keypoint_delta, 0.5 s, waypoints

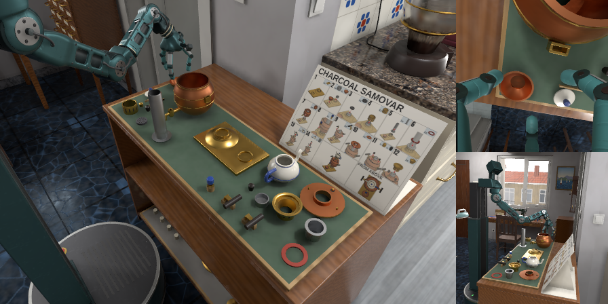R -215 658 1236, 1 100 -2, -92 0 -38, 87, tips 0 -52 153, 45 26 153, -45 26 153. Base. Camera 778, 0 67 74, 100 0 0

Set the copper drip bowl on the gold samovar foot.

R498549540496500518500500490i500501500m500501500 B500500500
